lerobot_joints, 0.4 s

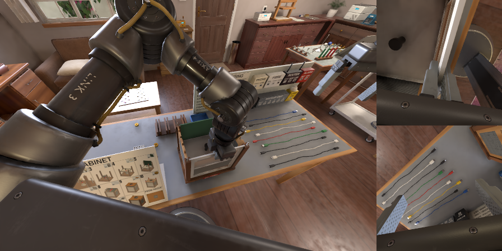R joints 142 33 -132 89 -84 42 132, 520 -361 1233, 0 0 -100, 0 100 0, 110. L joints 114 -11 -114 109 -56 13 -33, 380 -49 983, 0 0 -100, -89 -45 0, 7. Torso joints 763. Base. Head 12 50. Camera 125 16 1454, 63 13 -77, 21 -98 0
{"right_j1.pos": 142.4, "right_j2.pos": 33.1, "right_j3.pos": -132.0, "right_j4.pos": 89.2, "right_j5.pos": -84.0, "right_j6.pos": 41.7, "right_j7.pos": 132.0, "right_grip.pos": 100, "left_j1.pos": 114.1, "left_j2.pos": -11.5, "left_j3.pos": -113.5, "left_j4.pos": 109.4, "left_j5.pos": -55.7, "left_j6.pos": 13.3, "left_j7.pos": -32.9, "left_grip.pos": 6, "t1.pos": 763.0, "forward.pos": 0.0, "left.pos": 0.0, "turn_left.pos": 0.0, "pan.pos": 11.9, "tilt.pos": 50.1}

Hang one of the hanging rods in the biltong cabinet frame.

{"right_j1.pos": 142.3, "right_j2.pos": 33.1, "right_j3.pos": -132.1, "right_j4.pos": 89.2, "right_j5.pos": -84.0, "right_j6.pos": 41.7, "right_j7.pos": 132.0, "right_grip.pos": 100, "left_j1.pos": 114.1, "left_j2.pos": -11.5, "left_j3.pos": -113.5, "left_j4.pos": 109.4, "left_j5.pos": -55.7, "left_j6.pos": 13.4, "left_j7.pos": -33.0, "left_grip.pos": 23, "t1.pos": 763.0, "forward.pos": 0.0, "left.pos": 0.0, "turn_left.pos": 0.0, "pan.pos": 11.8, "tilt.pos": 50.1}
